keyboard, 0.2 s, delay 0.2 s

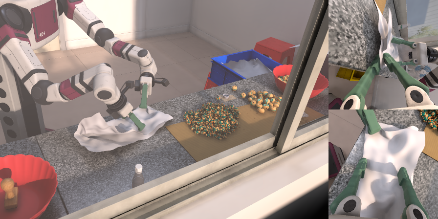R -66 661 901, 40 84 37, 69 -1 -72, 79. L -32 664 998, -4 36 -93, -1 -93 -36, 1. Camera 1433, 4 56 83, 100 -8 0

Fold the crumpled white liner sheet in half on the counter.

R> a8 r9 s10 i3 j3 x1 L> x1
